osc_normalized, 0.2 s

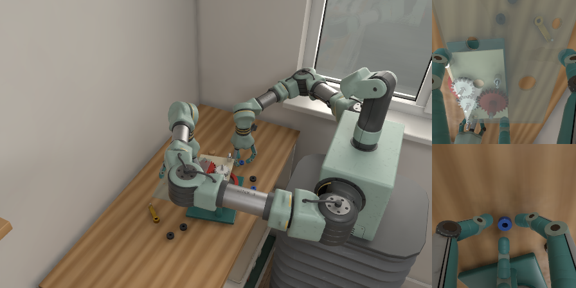R 467 -273 905, 0 0 -100, -76 65 0, 37, tips 0 -27 147, 23 13 146, -23 13 147. L 548 39 1078, 0 0 -100, 78 63 0, 142, tips 0 86 144, 74 -41 145, -73 -41 145. Base. Camera 34 899 2039, 33 -69 -64, -90 -43 0

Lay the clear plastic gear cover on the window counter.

[0.018, 0.053, 0.247, 0.003, 0.001, 0.034, 0.46, 0.000, 0.000, 0.000, 0.000, 0.000, 0.000, 0.000, 0.000, 0.000, 0.085, 0.257, -0.106, -0.005, 0.001, -0.045, -0.94, 0.003, -0.008, 0.000, 0.000, 0.000, 0.000, 0.000, 0.000, 0.000, 0.000, 0.000, 0.000]
